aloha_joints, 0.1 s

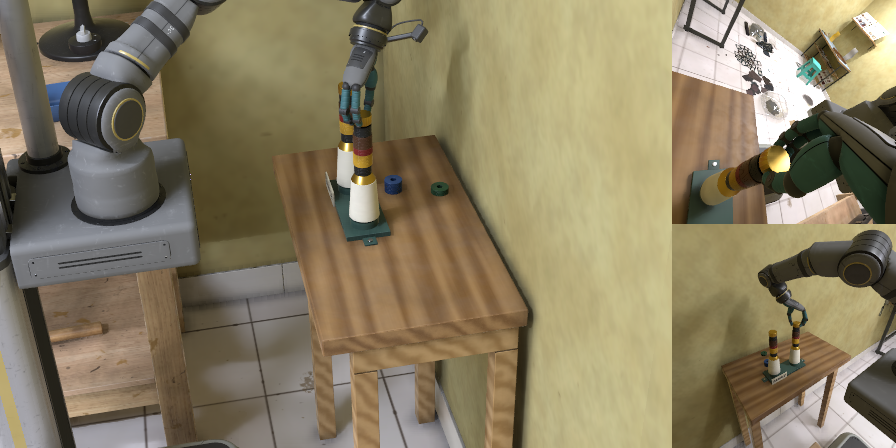R joints -45 55 -41 64 10 101 141, 477 113 229, 1 -1 -100, -68 -73 0, 25, tips 13 21 104, 21 59 105, 5 58 105. Torso joints 590. Base. Camera 172 -1542 1129, 13 82 -55, 98 -18 -5
[-0.783, 0.954, -0.716, 1.113, 0.179, 1.765, 2.461, 0.31, 0.013, 0.021, 0.104, 0.021, 0.059, 0.105, 0.005, 0.058, 0.105, 0.590, 0.000, 0.000, 0.000]

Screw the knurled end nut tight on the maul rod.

[-0.682, 1.021, -0.709, 0.984, 0.328, 1.906, 2.668, 0.12, 0.016, 0.035, 0.100, 0.019, 0.052, 0.103, 0.005, 0.053, 0.103, 0.590, 0.000, 0.000, 0.000]
